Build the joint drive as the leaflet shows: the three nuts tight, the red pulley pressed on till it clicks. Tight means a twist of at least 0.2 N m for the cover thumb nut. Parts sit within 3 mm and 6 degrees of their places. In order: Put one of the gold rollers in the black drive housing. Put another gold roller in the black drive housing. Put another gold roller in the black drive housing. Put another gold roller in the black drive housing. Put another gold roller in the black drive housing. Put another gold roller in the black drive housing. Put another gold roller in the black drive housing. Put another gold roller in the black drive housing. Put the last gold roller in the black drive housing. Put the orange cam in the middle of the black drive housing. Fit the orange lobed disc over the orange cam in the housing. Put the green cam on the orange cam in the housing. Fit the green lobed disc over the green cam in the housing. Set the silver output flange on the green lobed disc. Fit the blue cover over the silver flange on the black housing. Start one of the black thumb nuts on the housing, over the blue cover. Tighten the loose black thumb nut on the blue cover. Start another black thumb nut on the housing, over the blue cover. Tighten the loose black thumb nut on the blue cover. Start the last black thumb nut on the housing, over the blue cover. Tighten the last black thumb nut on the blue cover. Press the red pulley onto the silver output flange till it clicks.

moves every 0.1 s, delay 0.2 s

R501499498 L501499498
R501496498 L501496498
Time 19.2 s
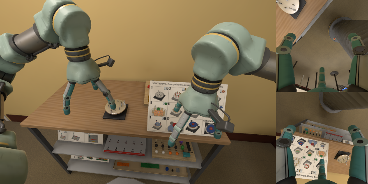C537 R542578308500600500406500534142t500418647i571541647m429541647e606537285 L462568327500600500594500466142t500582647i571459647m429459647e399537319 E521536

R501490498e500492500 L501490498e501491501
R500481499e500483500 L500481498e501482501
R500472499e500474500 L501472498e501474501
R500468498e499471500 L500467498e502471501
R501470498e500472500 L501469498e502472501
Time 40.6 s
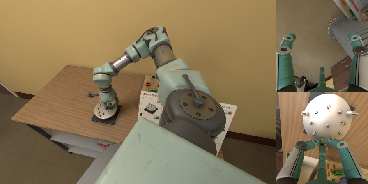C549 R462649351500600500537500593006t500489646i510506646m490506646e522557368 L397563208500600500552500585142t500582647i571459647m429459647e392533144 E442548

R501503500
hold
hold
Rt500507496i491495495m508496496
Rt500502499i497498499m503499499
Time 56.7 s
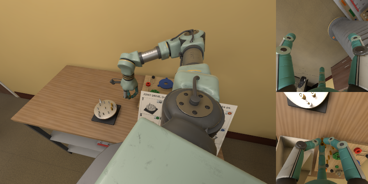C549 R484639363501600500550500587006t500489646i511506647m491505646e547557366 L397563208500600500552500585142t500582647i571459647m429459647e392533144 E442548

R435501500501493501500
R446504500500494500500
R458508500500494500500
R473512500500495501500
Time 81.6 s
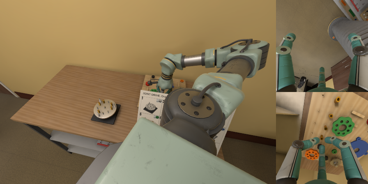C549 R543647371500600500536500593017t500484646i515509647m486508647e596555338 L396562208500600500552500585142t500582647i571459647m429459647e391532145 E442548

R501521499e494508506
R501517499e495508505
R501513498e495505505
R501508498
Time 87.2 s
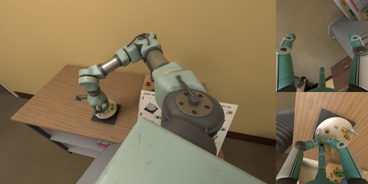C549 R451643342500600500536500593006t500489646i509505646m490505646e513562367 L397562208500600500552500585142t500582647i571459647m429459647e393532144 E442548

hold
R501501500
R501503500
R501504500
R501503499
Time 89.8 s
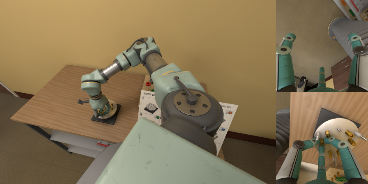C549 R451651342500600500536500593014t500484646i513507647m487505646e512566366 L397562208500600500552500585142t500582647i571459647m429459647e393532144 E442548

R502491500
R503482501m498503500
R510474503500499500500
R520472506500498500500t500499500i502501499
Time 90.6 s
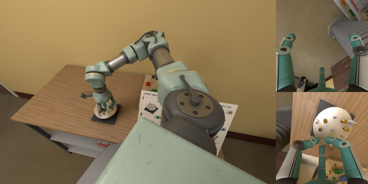C549 R463640346500600500534500594017t500484646i514508646m485509646e527559368 L397562208500600500552500585142t500582647i571459647m429459647e393532144 E442548

R569499524500497500500
R569499524500497499500
R568499524500496499500
R568499524
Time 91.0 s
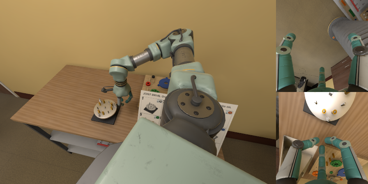C549 R488639355499600500530500595018t500483646i514509646m485509647e554557364 L397562208500600500552500585142t500582647i571459647m429459647e392532144 E442548

R568499523500497500500
R568499523500497500500
R567502523500496500500e549499465
R563508522e540501469
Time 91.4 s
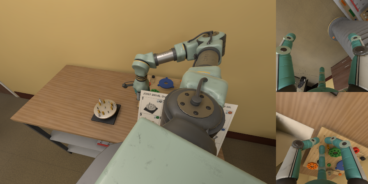C549 R513639365499600500526500597018t500483646i514509646m485509647e578556353 L397562208500600500552500585142t500582647i571459647m429459647e392532144 E442548

R551518518501497499500e525502479
R537526513501497499500e511501490
R521528506500497499500e500501500
R510526503500498500500e494503505
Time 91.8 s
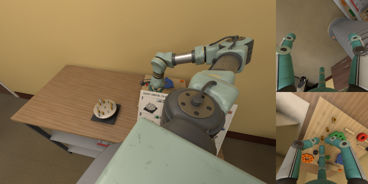C549 R532645373500600500522500598018t500483646i514509646m485509647e589556345 L396562208500600500552500585142t500582647i571459647m429459647e392532144 E442548

R503522500
R501519499
R500514498
R501511498
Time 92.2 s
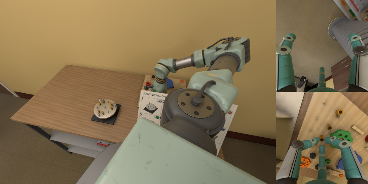C549 R535655373500600500520500598018t500483646i514509646m485509647e587557346 L397562208500600500552500585142t500582647i571459647m429459647e392532144 E442548

hold
R500501499
R500499499
hold
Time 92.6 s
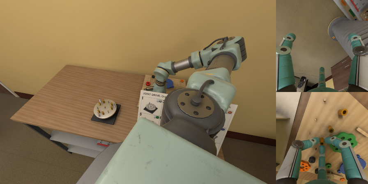C549 R535658373500600500520500598018t500483646i514509646m485509647e586557348 L397562208500600500552500585142t500582647i571459647m429459647e392532144 E442548

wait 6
Rt500504500i496498500m505497499
hold
Rt500504500i496498500m505497500
Rt500504500i496497500m504498500
Rt500499500i500499500m504498500
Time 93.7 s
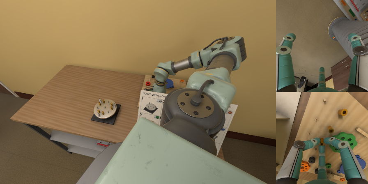C549 R535658373500600500520500598010t500487646i511507647m489506646e586557348 L397562208500600500552500585142t500582647i571459647m429459647e392532144 E442548

Rt500503498i496497497m504498497
R500499498t500507496i491495494m508495494
Rt500510495i487493492m511494493
R500495499i488494493
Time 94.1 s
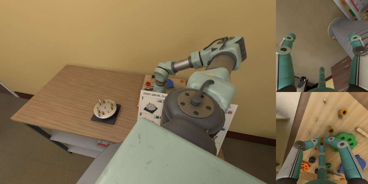C549 R535658373500600500520500598007t500488646i511506646m491505646e586557348 L397562208500600500552500585142t500582647i571459647m429459647e392532144 E442548

R500488499
R499479499
R497469498500501500500i489493493
R489461497500502500500
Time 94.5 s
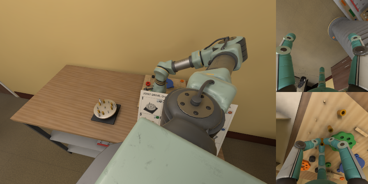C549 R534655373500600500520500598006t500489646i510506646m491504646e587556346 L397562208500600500552500585142t500582647i571459647m429459647e392532144 E442548

R476456496500503500500e497499502
R458462494500503500500e484502514
R442474491500504499500
R432486488500503499500
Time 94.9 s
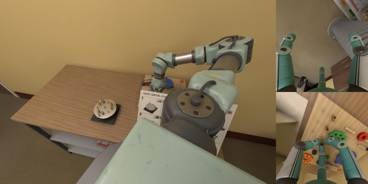C549 R526641372499600500523500597006t500489646i510506646m491504646e587556347 L396562208500600500552500585142t500582647i571459647m429459647e392532144 E442548

R428494484500503500500
R429497480500503500500
R430498476500504500500
R432498471i489492494m511496494
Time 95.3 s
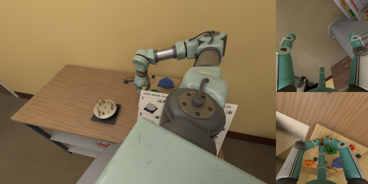C549 R501637367500600500527500596006t500489646i510506646m491504646e567556359 L397562208500600500552500585142t500582647i571459647m429459647e392532144 E442548

R434499467500503501500
R438499465500503501500e431500515
R442500465500504501500e432503509
R450503468500504500500e440504505
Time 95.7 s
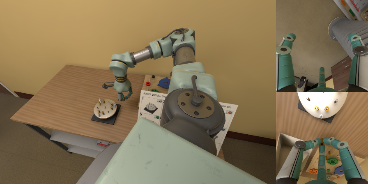C549 R476637356500600500531500595006t500489646i510506646m491505646e542557367 L397562208500600500552500585142t500582647i571459647m429459647e392532144 E442548

R460507472500503500500
R472511479500502501500
R484513487500502501500
R494511494
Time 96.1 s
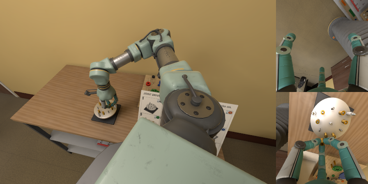C549 R460640345501600500535499594006t500489646i510506646m491505646e523559368 L397562208500600500552500585142t500582647i571459647m429459647e393532144 E442548

R499506498
hold
hold
hold
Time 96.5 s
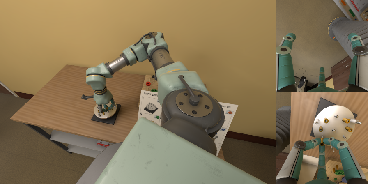C549 R458643344500600500536500593006t500489646i510506646m491505646e520561368 L397562208500600500552500585142t500582647i571459647m429459647e393532144 E442548

R501500501
R502502501
R502503501
R502503500
R501503500
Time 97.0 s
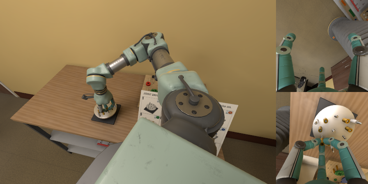C549 R458644344500600500536500593006t500489646i510506646m491505646e520562368 L397562208500600500552500585142t500582647i571459647m429459647e393532144 E442548

R501503499
hold
hold
Ri488492492m511497494
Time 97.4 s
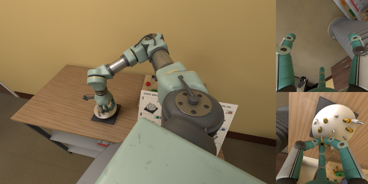C549 R458646344500600500536500593006t500489646i510506646m491505646e520562368 L397562208500600500552500585142t500582647i571459647m429459647e393532144 E442548

hold
hold
R501507500
R501514500
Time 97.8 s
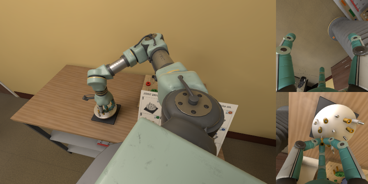C549 R458646344500600500536500593006t500489646i510506646m491505645e520562368 L397562208500600500552500585142t500582647i571459647m429459647e393532144 E442548

R501514500
R501507500
R501502500
hold
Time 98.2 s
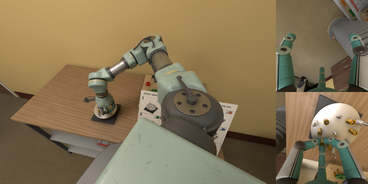C549 R458650344500600500536500593006t500489646i510506646m491505645e520565367 L397562208500600500552500585142t500582647i571459647m429459647e393532144 E442548

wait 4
R501499500
R501499501
hold
hold
Rt500506497i491495495m508497496
Rt500502499i497498499m503499499
Rt500499500i501500500m499500500
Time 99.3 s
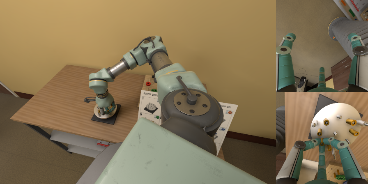C549 R458651344500600500536500593006t500488646i510505646m491505645e520565367 L397562208500600500552500585142t500582647i571459647m429459647e393532144 E442548

Rt500498500i502501500m498502500
Rt500498500i502502500m498502500
hold
Ri501501500m499501500
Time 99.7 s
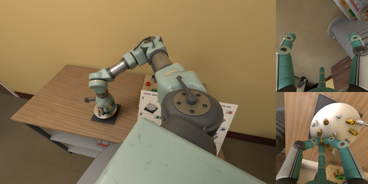C549 R458651345500600500536500593011t500485646i512506646m489506646e520565367 L397562208500600500552500585142t500582647i571459647m429459647e393532144 E442548

hold
R501498499
R501491499
R502483499
R509475503
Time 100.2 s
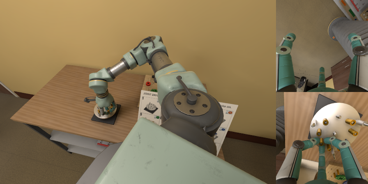C549 R458650345500600500536500593013t500485646i513507646m488507646e520565367 L397562208500600500552500585142t500582647i571459647m429459647e393532144 E442548

R518472507m499501500
R534476515t500499500i501500500m498501500
R548484520i501501500
R560493525m498501501
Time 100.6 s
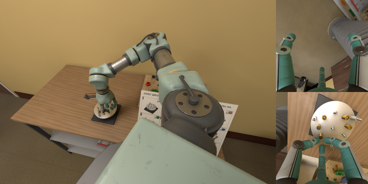C549 R463642346500600500536500593014t500485646i513507646m488507646e528560368 L397562208500600500552500585142t500582647i571459647m429459647e393532144 E442548

R564497528
R565499529i501500501
R564499529t500499500
R563499528
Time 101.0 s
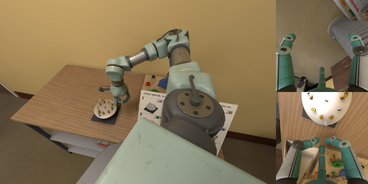C549 R483639356500600500536500593017t500484646i514508646m486508647e553557365 L397562208500600500552500585142t500582647i571459647m429459647e392532144 E442548

R563499528
R562502527
R559508526
R548518521e524501482
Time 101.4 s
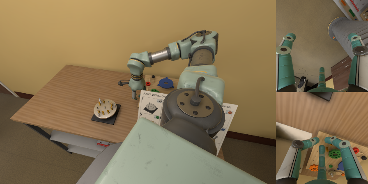C549 R507640367500600500536500593018t500483646i515508647m485508647e574556356 L397562208500600500552500585142t500582647i571459647m429459647e392532144 E442548

R535526515
R519528508
R509525503
R502522500
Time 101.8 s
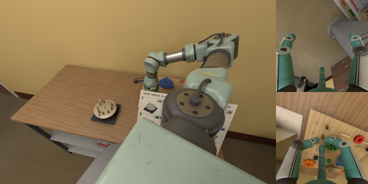C549 R523647375500600500536500593018t500483646i515508647m485508647e581556351 L396562208500600500552500585142t500582647i571459647m429459647e392532144 E442548

R501519499
R500515498
R501511498
hold
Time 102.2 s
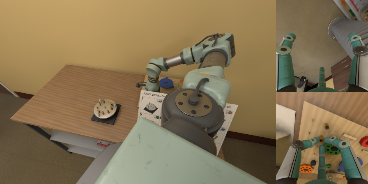C549 R524656376500600500536500593018t500483646i515508647m485508647e578557353 L397562208500600500552500585142t500582647i571459647m429459647e392532144 E442548

R500501499
hold
hold
hold
